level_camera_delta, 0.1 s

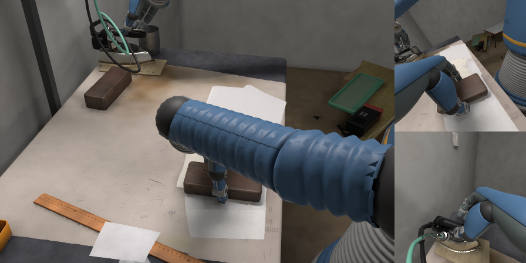R -253 543 1386, -54 84 10, 10 -6 99, 41, tips 26 41 198, 37 108 200, 7 109 200, -22 109 193. L 65 663 708, 18 98 -1, -17 2 -98, 89, tips 27 -17 198, 37 -132 200, 7 -133 199, -22 -132 194. Camera 1497, 0 60 80, 100 0 0

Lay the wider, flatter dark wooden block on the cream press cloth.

R492518502500500501499t500500500i500499500m500500500r500500500 L500500500500500500518t499510500i500491500m500491500r500491500
